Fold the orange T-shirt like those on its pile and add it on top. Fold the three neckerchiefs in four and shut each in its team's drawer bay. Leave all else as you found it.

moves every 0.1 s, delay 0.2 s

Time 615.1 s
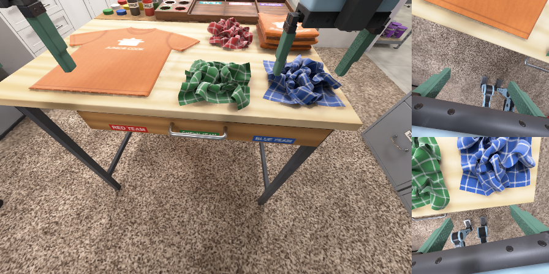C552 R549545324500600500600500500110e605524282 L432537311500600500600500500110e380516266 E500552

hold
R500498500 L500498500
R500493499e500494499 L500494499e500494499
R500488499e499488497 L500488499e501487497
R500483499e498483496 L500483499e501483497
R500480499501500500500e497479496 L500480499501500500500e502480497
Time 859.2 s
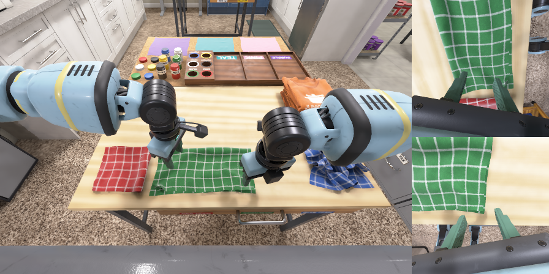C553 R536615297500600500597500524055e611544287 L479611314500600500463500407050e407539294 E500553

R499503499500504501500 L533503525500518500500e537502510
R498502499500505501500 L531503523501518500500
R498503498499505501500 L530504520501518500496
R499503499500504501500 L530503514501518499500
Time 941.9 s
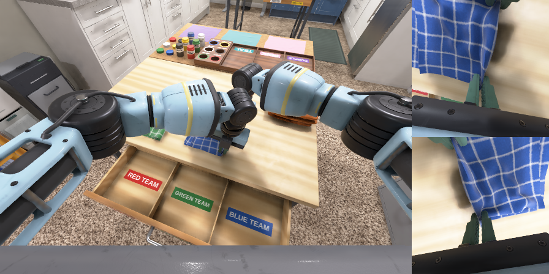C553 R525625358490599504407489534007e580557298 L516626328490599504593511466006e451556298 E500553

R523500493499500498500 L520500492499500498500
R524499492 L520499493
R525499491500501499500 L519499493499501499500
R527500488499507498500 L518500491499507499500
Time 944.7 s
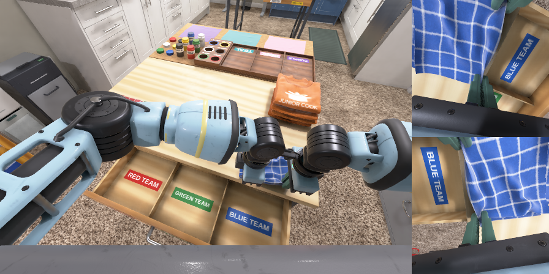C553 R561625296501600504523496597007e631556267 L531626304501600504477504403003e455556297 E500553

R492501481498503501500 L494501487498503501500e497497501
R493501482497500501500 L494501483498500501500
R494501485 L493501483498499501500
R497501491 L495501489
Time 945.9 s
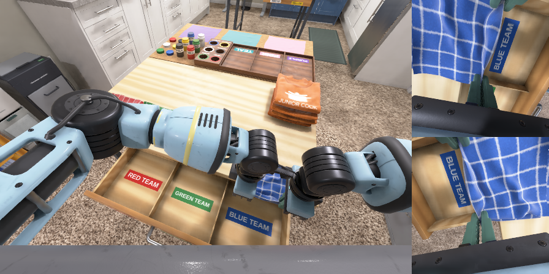C553 R556627284500600500534500594006e630559267 L527627294500600500466500406003e451556298 E500553

R494513489e495506504 L494512490
R495513489 L495514490500501500500
R496514491 L496515491
R496515492 L496515492
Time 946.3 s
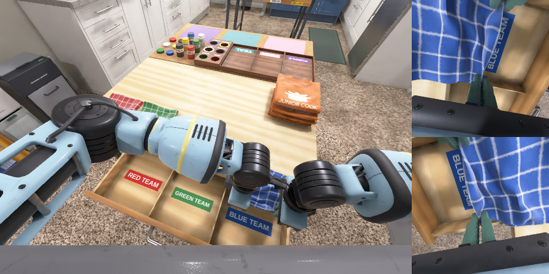C553 R552633278500600500534500594006e627563269 L524633289500600500466500406003e449560298 E500553

R496515493 L496515492
R497515493 L497514492
R498515493 L498513493
R498514493500500500495 L498514493
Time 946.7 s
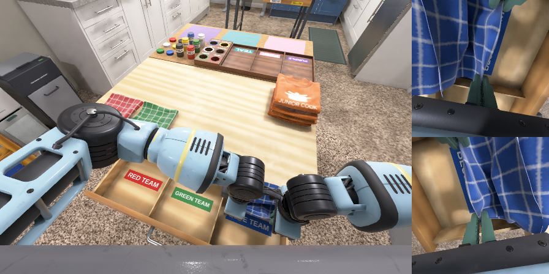C553 R551639275500600500534500594006e625568269 L522640285500600500466500406003e449564297 E500553

R498512493 L498514493
R498511493 L498512494e501504499
R498510493 L497510493
R497508492 L497508492
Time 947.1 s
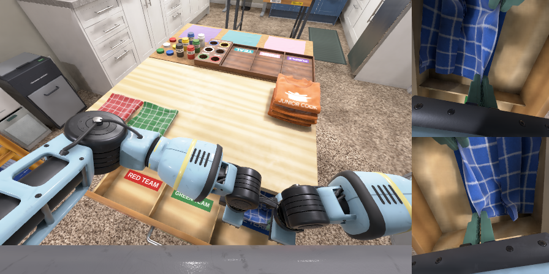C553 R550645272500600500534500594004e624571268 L521646282500600500466500406003e449567296 E500553

R497506491 L497505492
R498504491 L496503492
R498504491 L496502491
R498504490 L496503491
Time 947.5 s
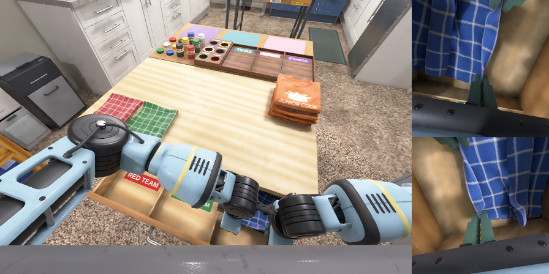C553 R549648268500600500534500594005e623574268 L520648278501600500466500406003e449569295 E500553

R497503490 L496502491
R497502490 L496502491
R497503489e497503502 L496502490
R498503489 L496502490
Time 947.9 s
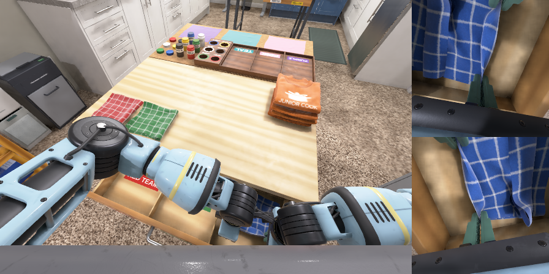C553 R547649264500600500534500594005e622576267 L518649274501600500466501406003e448570295 E500553

R498503490 L496501490
R498504490 L497501489
R499503493 L498501493
hold
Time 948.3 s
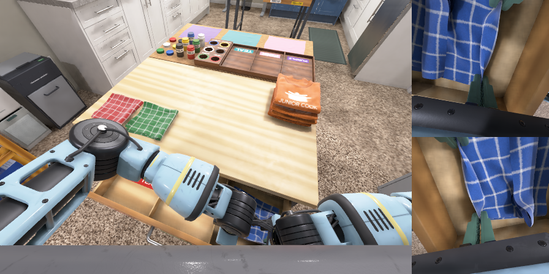C553 R546650260500600500534500594005e621578268 L517650270501600500466501406003e448571294 E500553

hold
hold
R500503499500500500514 L500502500500500500505
R500504499500500500508 L500504500500500500509
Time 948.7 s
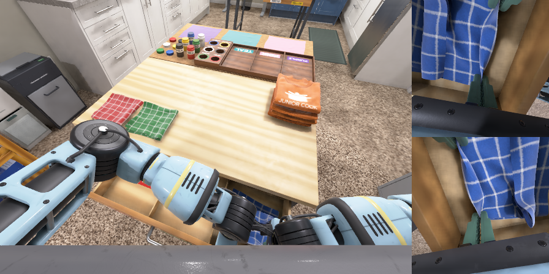C553 R546650259500600500534500594005e621579267 L517650269501600500466500406003e448571294 E500553

R500503500 L500504500
R500502500500500500497 L501502500
hold
R500501499499500500508 L500501500500500500507
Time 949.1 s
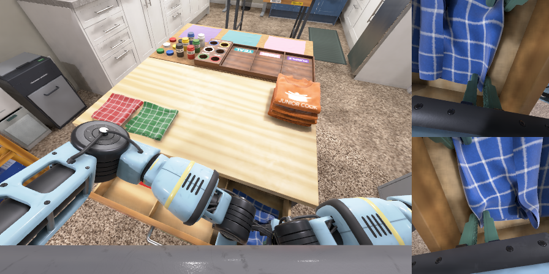C553 R546651258500600501534499594011e621579267 L517651269500600500466500406012e448572294 E500553

R499501498 L500501498499500500500
R499499497498500501513 L500500498498500501507
R499497497498500501500 L499498497497500501500
R499495498498500501500 L499496497
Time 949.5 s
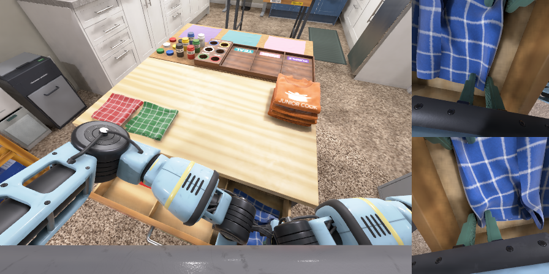C553 R545651258500600500534500594025e620579267 L517651268500600500466500406025e448572294 E500553

R499491499497500501500 L499492498497500501500
R500487500496500501500 L499487499496500501500
R501485501495500502500 L500485500495500502500
R501484501496500502500 L501484500496500502500e501489504
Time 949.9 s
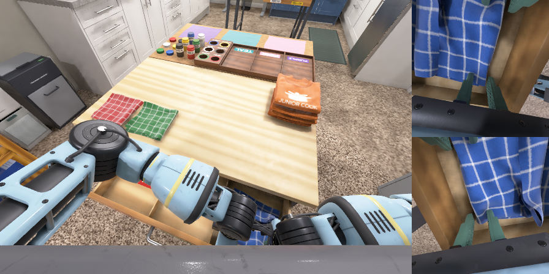C553 R545647257498600495534506594026e622577267 L516647267499600495466494406026e447571295 E500553

R502486504499500500500 L502486503499500500500
R502489507502500499494 L503488507502500499494
R503491512503500499500 L504491512503500499500
R505493515503500499500 L505493514503500499500
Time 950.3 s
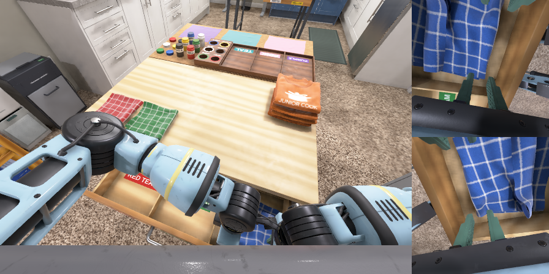C553 R546641259497600493534508594020e623573268 L517641269498600493466492406024e447566296 E500553

R504496511 L503496510
hold
hold
L500500500
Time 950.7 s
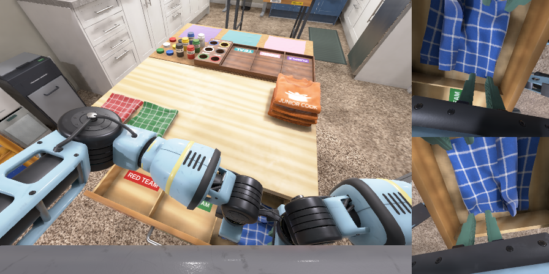C553 R547639263498600495534505594020e624571268 L518639273499600495466495406020e447565296 E500553

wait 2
R502506502502500499494 L502507502502500499494
R505513504504500498489 L504514504504500499489
R505516504504500498500 L504517504504500499500
R503516503504500499500e498505500 L503516504504500498500
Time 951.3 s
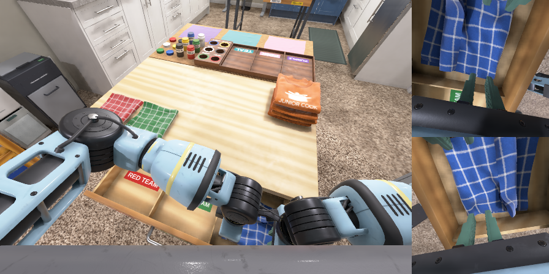C553 R548642264499600498534502594020e624572267 L519642273500600498466498406007e448566296 E500553

R501517501e497505500 L501517502
R500518499 L499518501
R500516498 L500515500
R500512499500500500510 L500511500500500500510
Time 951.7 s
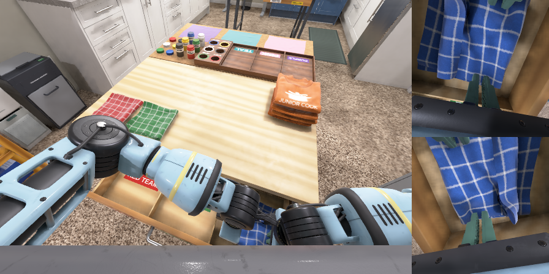C553 R549649264500600502534498594007e623575267 L519650275501600501466502406008e449570295 E500553

R500506500 L500507500
R501506501500500500513 L500507501500500500514
R501506503 L500507502
R502506505500500499510 L501507504500500500510
